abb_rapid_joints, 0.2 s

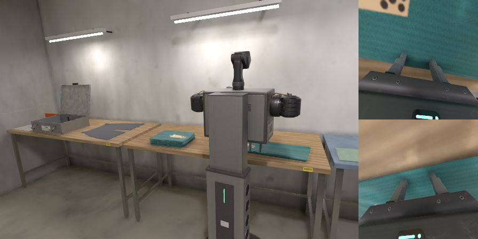R joints 85 -14 -120 35 -69 20 -35, 623 -16 22, 0 0 -100, -2 -100 0, 58. L joints 93 -6 -117 102 -62 -3 15, 405 -11 23, 0 0 -100, -2 -100 0, 61. Torso joints 730. Base. Camera -1199 -413 646, 82 53 -23, 54 -84 -6
T_ROB_R: MoveAbsJ [85.3,-14.2,-119.7,34.9,-69.0,20.3,-34.6], vmax, fine, tool0;
T_ROB_R: g_MoveTo 58.3;
T_ROB_L: MoveAbsJ [92.5,-6.1,-117.4,101.9,-62.2,-3.1,15.3], vmax, fine, tool0;
T_ROB_L: g_MoveTo 60.9;
Set_torso [730.4];
Set_base [0.0,0.0,0.0];

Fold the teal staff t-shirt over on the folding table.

T_ROB_R: MoveAbsJ [85.1,-14.2,-119.9,34.6,-68.8,20.4,-34.8], vmax, fine, tool0;
T_ROB_R: g_MoveTo 61.3;
T_ROB_L: MoveAbsJ [92.4,-6.1,-117.5,101.7,-62.2,-3.2,15.2], vmax, fine, tool0;
